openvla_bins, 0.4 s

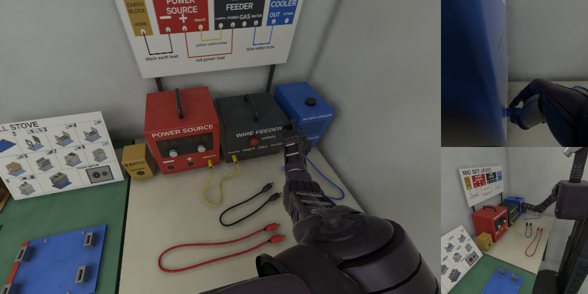R 361 -7 845, -2 8 100, 98 22 0, 0, tips 3 31 103, 14 49 106, 6 38 52, -8 36 47, -18 35 43. Base. Head -27 50. Camera 699, 0 -64 -76

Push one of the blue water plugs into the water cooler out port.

128 137 125 129 126 95 0 128 128 128 128 128 128 128 128 128 128 128 128 128 128 128 128 128 128 128 128
